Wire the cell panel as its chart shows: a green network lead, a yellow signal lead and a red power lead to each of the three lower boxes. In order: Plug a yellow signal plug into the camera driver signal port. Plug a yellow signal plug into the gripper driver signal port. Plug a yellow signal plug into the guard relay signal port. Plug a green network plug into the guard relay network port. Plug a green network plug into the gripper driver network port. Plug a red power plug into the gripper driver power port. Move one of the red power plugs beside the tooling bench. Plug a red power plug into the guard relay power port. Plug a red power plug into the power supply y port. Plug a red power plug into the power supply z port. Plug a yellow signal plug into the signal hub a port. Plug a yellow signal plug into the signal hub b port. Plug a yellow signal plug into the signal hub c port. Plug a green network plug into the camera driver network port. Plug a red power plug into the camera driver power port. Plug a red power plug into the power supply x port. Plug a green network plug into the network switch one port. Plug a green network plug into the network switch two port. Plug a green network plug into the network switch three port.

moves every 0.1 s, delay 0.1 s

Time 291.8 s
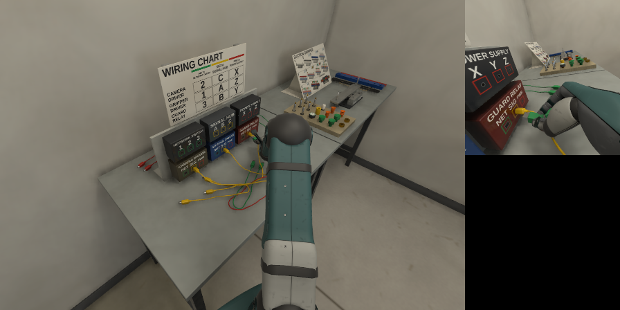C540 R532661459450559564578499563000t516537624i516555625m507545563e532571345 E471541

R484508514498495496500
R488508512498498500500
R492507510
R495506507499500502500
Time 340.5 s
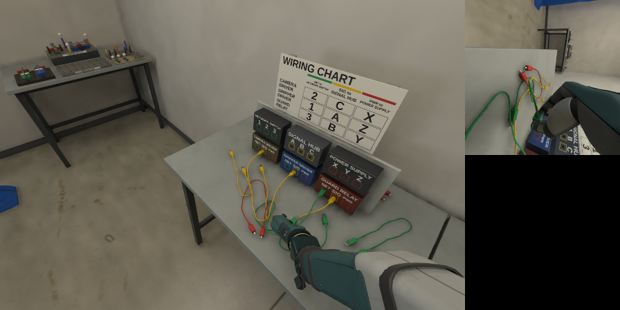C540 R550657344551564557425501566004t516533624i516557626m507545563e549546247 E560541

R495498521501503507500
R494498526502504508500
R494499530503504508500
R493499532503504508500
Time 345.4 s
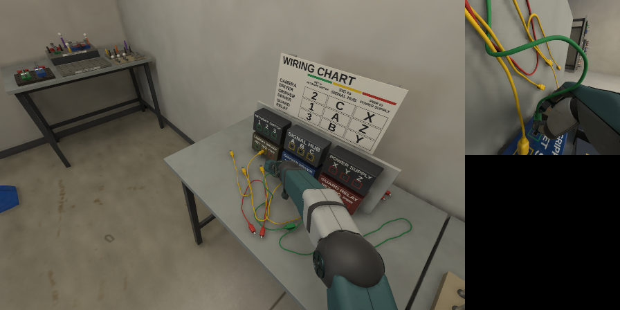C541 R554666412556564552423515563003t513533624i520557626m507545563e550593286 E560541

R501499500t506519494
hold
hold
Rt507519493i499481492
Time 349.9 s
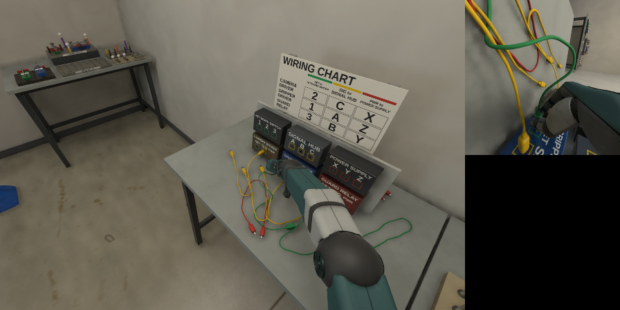C541 R556666413556565552424516563002t520535624i516558626m507545563e550594287 E560541

hold
Rt497535482i508460476
R500501502
R499501502
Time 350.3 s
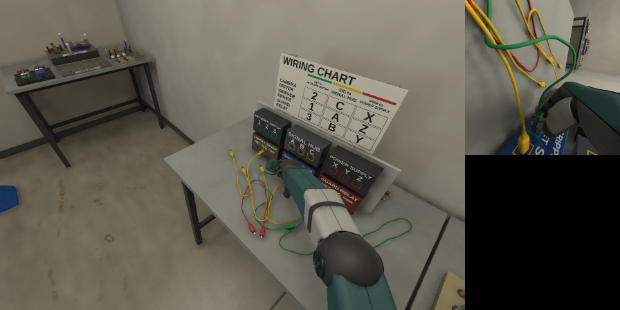C540 R556666413556565552424516563002t519535624i516558626m507545563e550594287 E560541

R499501501
R499500500501499499500
R498500500501498498500
R498500501500498498500t497534482
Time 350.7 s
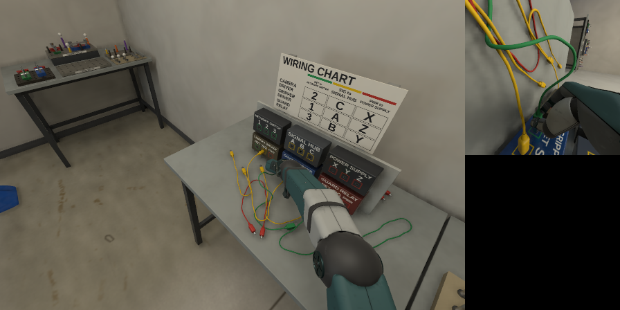C541 R555666413556564552424516562002t518535624i516558626m507545563e550594287 E560541

Rt498532484i507462478
R499500501500499499500t499533483i508461477
R500500502t500535482i508460476
hold
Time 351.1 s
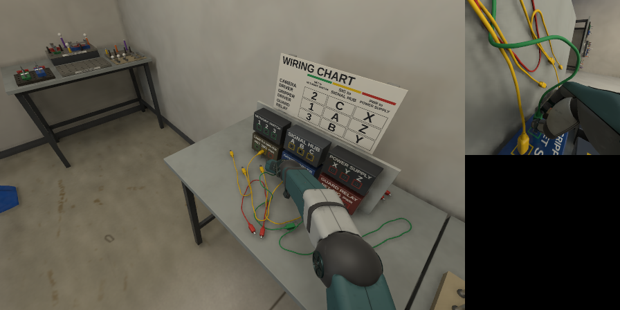C540 R555666413557563553423518561002t516534624i516558626m507545563e550594287 E560541

R500500503t499535482
R501500503
R500500500500500500500
R499500501
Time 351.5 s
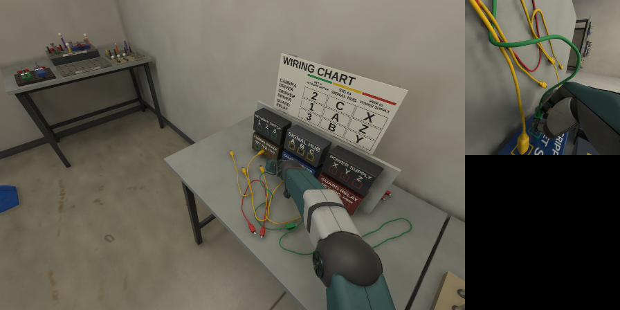C540 R556666413557563553423518561002t516534624i516558626m507545563e550595287 E560541

hold
hold
hold
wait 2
R498500502503500500500
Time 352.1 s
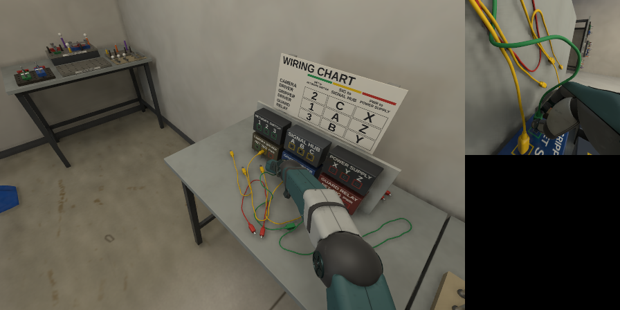C540 R555666413557563553423518561002t516534623i516558626m507545563e550594287 E560541

R498501502505500501500
R498501501507501501500
R499501501508501502500
R499500501508501502500
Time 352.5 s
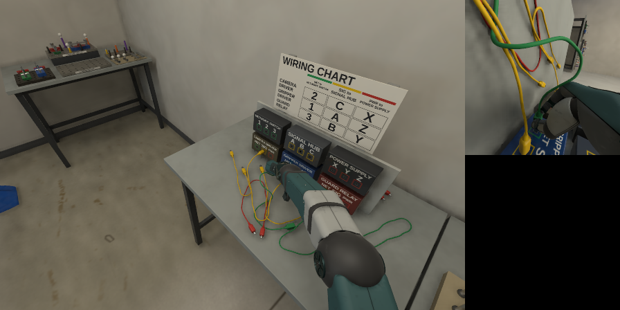C540 R555666413556560557424512563002t515534623i516558626m507545563e550593287 E560541

R499500501507501502500
R499500501506501501500
R499500501506500501500
hold
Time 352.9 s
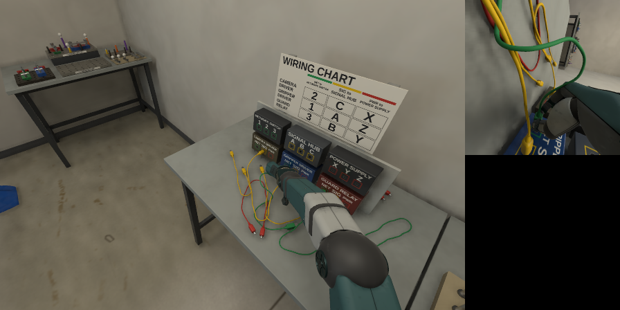C540 R555666413556556561424504565002t514535623i516558626m507545563e550591286 E560541

R500498502502500500500
R501498503
hold
R501498504
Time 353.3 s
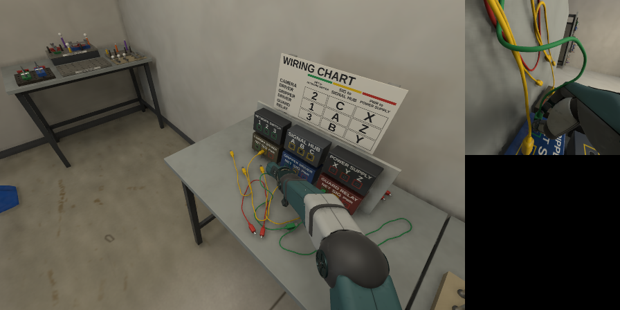C540 R556666413556555562425502566002t514535623i516558626m507545563e551591286 E560541

hold
R500500500500500500500
hold
R500500501t503535483
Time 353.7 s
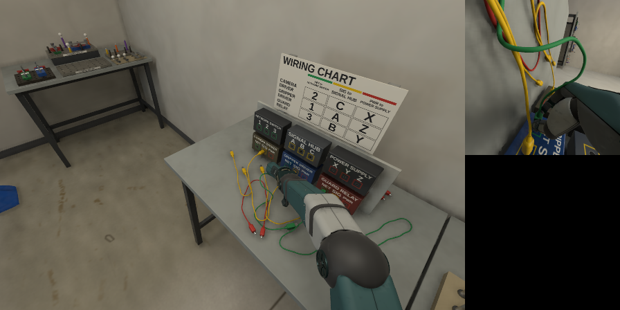C541 R556667412556556562425503566002t513535623i516558626m507545563e551591286 E560541

hold
hold
hold
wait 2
R499498500501500500500
